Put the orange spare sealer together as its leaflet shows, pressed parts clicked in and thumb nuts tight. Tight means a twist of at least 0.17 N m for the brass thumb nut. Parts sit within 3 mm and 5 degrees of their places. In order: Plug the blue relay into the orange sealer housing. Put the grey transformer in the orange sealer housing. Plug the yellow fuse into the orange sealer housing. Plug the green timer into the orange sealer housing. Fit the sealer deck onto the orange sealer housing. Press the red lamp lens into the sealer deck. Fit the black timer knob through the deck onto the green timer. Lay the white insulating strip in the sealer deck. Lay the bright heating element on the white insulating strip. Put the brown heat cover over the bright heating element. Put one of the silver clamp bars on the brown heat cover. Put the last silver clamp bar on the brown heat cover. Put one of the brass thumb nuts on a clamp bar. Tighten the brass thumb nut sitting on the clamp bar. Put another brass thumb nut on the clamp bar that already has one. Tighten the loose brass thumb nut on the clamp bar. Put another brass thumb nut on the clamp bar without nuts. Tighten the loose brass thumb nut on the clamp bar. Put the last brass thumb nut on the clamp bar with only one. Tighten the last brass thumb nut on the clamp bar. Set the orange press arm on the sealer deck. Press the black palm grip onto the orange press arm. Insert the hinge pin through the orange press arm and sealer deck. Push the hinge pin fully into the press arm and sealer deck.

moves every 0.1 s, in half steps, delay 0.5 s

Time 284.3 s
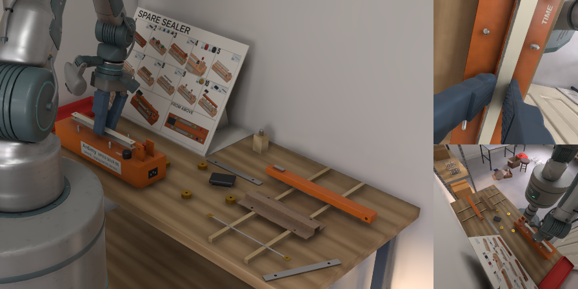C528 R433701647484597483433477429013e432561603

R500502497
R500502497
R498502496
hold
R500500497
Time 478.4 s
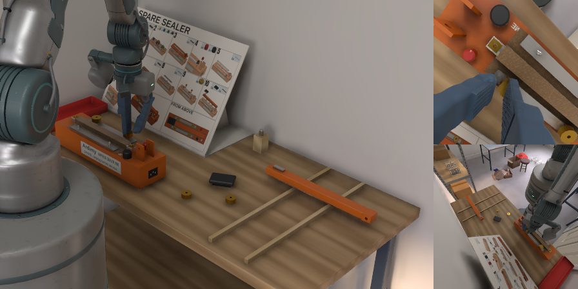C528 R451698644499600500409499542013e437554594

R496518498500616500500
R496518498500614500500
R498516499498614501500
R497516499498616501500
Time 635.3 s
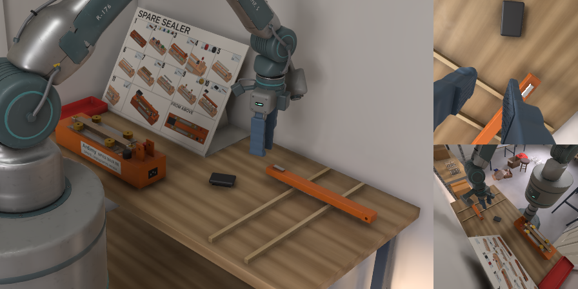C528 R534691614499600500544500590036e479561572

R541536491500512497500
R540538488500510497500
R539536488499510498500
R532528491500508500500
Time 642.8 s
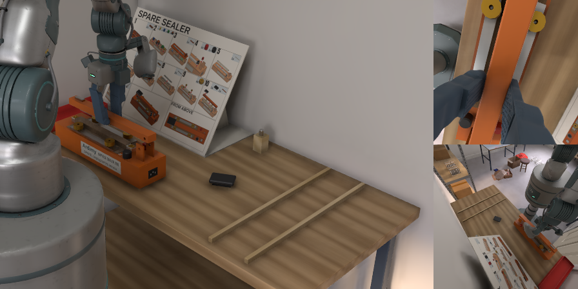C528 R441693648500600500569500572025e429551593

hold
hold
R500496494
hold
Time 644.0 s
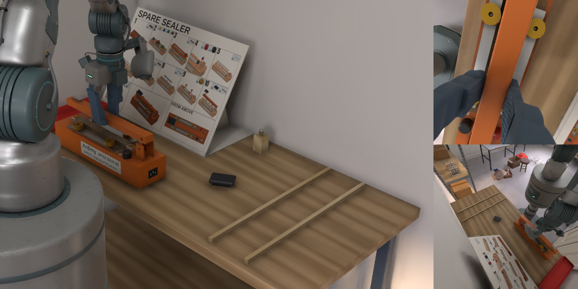C528 R440693648500600500569500572025e429551593

R500506497
R500508497
R500508497
R500508497
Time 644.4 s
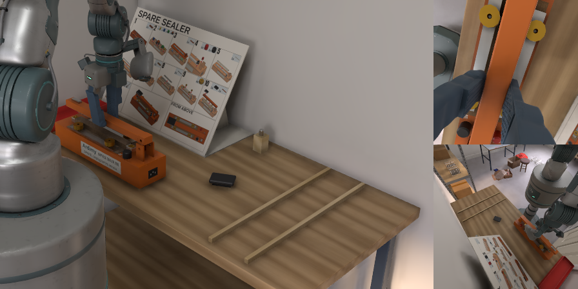C528 R440695648500600500569500572025e429552595

hold
hold
hold
R499498499
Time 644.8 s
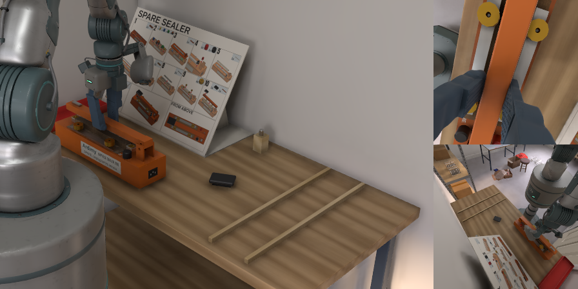C528 R440697648500600500569500572025e429553596

R499500499
R499502499
R499500496
R499498496
hold
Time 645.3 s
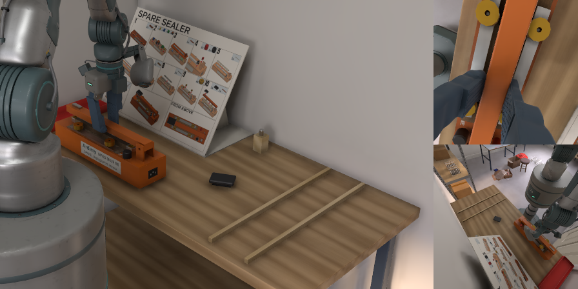C528 R440698648500600501569500572025e430554596

hold
R500498497500500500514
R500498497500500500509
hold
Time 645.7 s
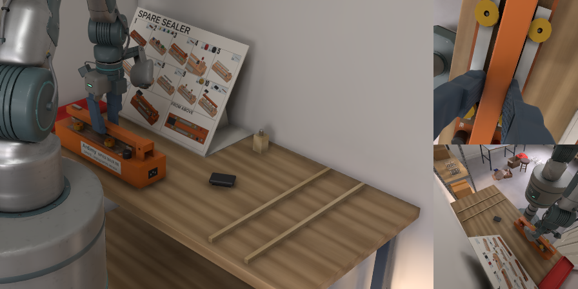C528 R440699648500600501569500572025e430554597

hold
hold
hold
hold
hold
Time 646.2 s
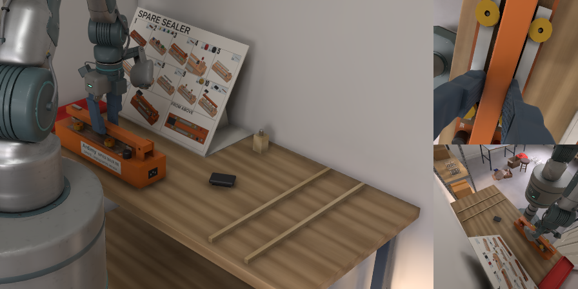C528 R440699648500600501569500572029e430555597

R500496500500500500504
R501490501
R503476500
R507462499500498500500
R523458495500496500500
R546466490500492500504
R570484482500488500500
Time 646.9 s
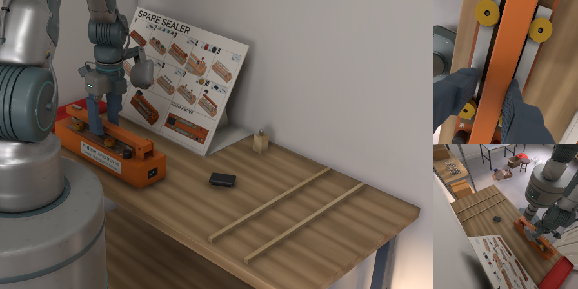C528 R440699649500600500569500572038e430555597

R586502476500484500500
R593510473500482500500
R594510474500482500500
R594508472500482497500
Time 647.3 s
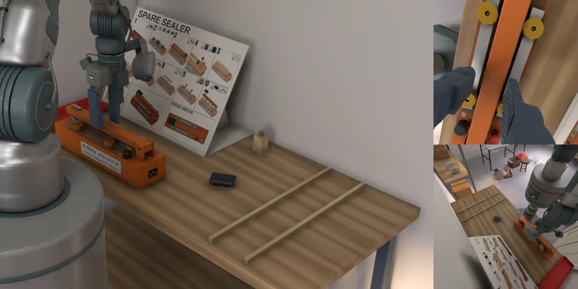C528 R442693649500600500568500573038e430551594

R594508471501482497504
R594508473501482497500
R595510471499482498503
R595510472499482498500
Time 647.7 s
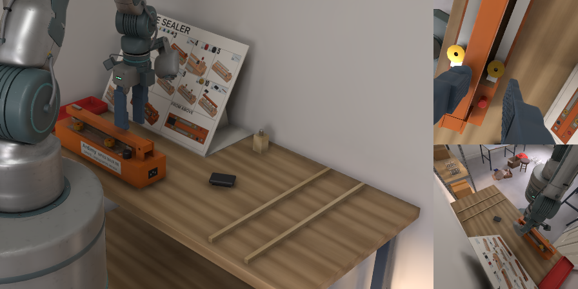C528 R461693644499600500558500581042e442552591

R593512475500484500500
R581518475502484499500
R565524474501486497500
R548528474499488498500
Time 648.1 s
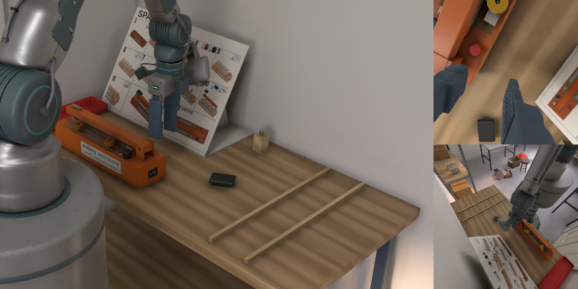C528 R480695639499600500547500588047e454555588

R537530478499490498500
R531534479499490498500
R529534478502492499500
R529534479502492499500
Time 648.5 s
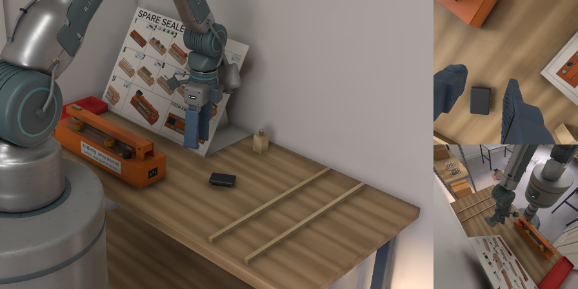C528 R498699634499600500536500593047e464560587

R529532479500492500500
R523524485499492498500
R515516488
R506506492
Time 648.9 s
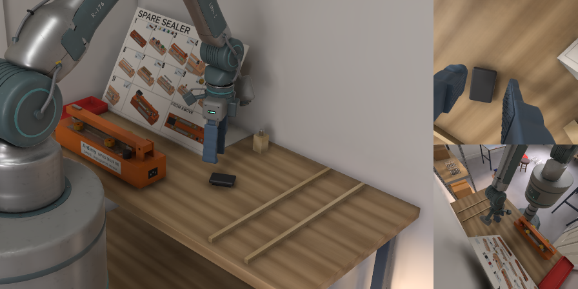C528 R506706630500600500529501596047e470565587

R501502496500498500500
hold
R500498500500500500500
hold
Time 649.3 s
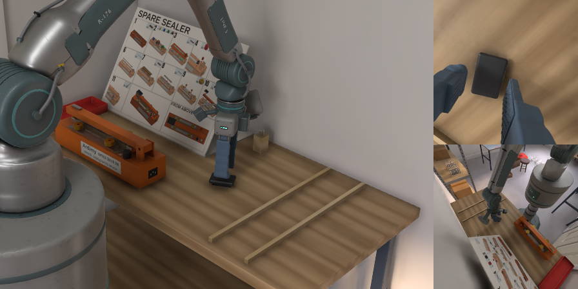C528 R512713626500600500524500597047e475570586

R500502498
R497506497500500500503
R497512497500500500503
R500514498500500500503
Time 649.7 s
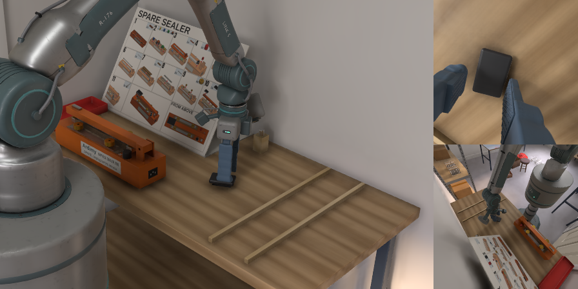C528 R512713626500600500523500597047e475570587

R500514498502500500494
R500510498
R497508497
R499504496500500500505
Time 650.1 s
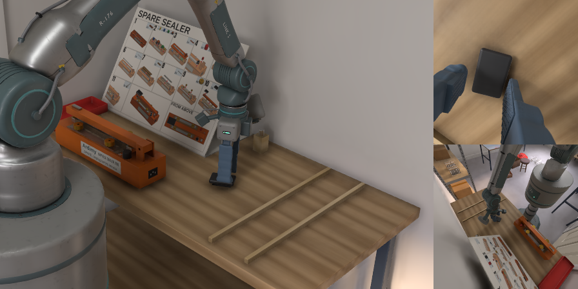C528 R512715626500600500523500597047e475571587

R499502496
hold
R498498499500500500485
hold
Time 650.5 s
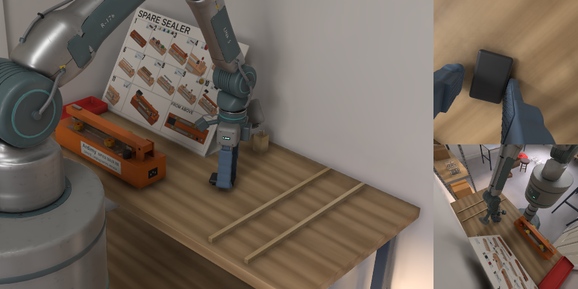C528 R512717626500600501523500597049e476573587

hold
hold
hold
hold
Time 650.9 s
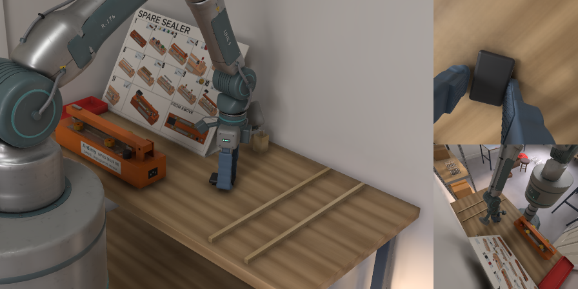C528 R512719625500600500523500597044e477574588

hold
hold
hold
hold
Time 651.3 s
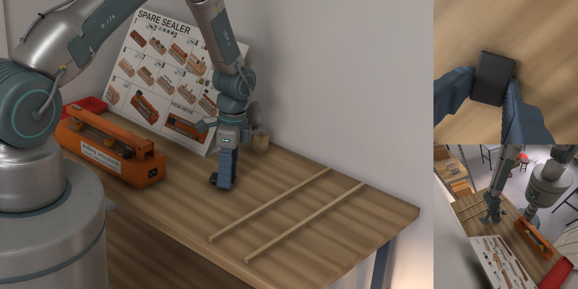C528 R512719625500600500523500597038e477574588

R500488498
R497478497
R492466494
R484456492500504500500
R462444488500510500500
R443438485500516500500
R431436484498520501500
R430436482498522501500
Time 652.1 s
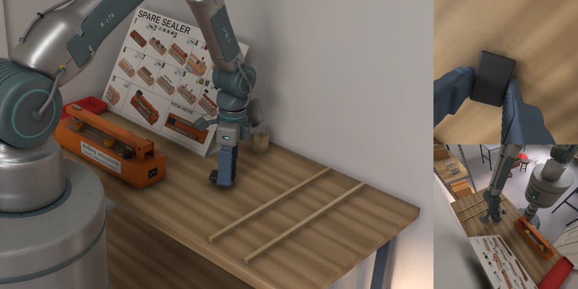C528 R512716625500600500523500597038e476572587

R429434485498522501500
R426436486499520503500
R421444500499520503500
R417454516501520502500
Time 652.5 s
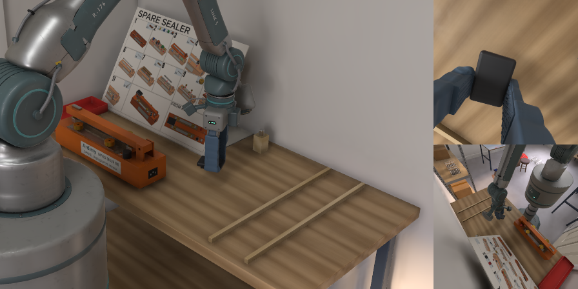C528 R502703622500600501533499594038e467559583

R417468535500518500500
R420482549499514503500
R425492557499514503500
R426496558501514502500
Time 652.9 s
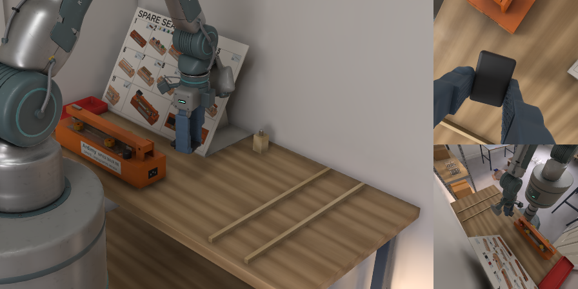C528 R489692620500600500545500589038e458549579

R426496558501512502500
R424496558501512502500
R425494557501512502500
R424494555503512500500
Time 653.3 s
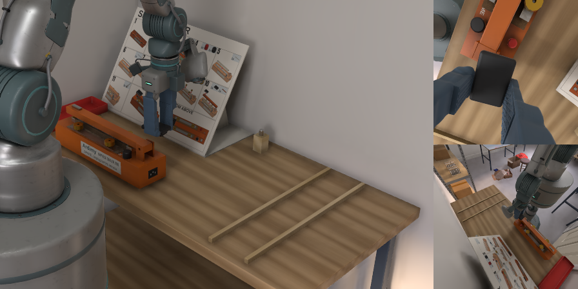C528 R472687628500600500556500583038e446544579

R429496552501508502500
R435500547501506502500
R442502544501504501500
R446504539
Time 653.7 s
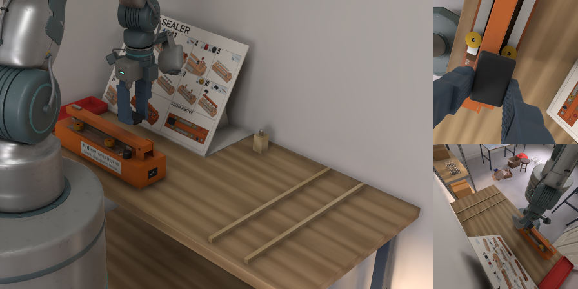C528 R455686643500600500564500577038e436547587

R449506534500502500500
R452506531
R454506530
R457504530
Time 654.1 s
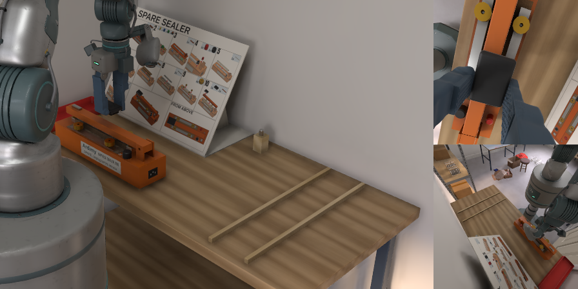C528 R441687653500600500568500573038e429549592

R465502525
R474502516
R486500505501500501500
R494498500
